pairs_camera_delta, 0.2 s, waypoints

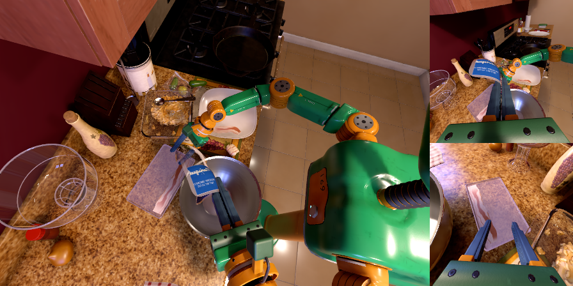R -136 46 727, -61 63 47, -58 -77 27, 47. L 2 82 385, -30 -62 73, 95 -23 20, 2. Camera 757, 8 -40 -91

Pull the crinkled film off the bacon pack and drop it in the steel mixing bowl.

R: position x=+18 y=-2 z=-1 rotation rx=+1.8 ry=-1.9 rz=-8.9 grip=+11 | L: position x=+33 y=+20 z=+25 rotation rx=-2.1 ry=+3.7 rz=+4.7 grip=-1
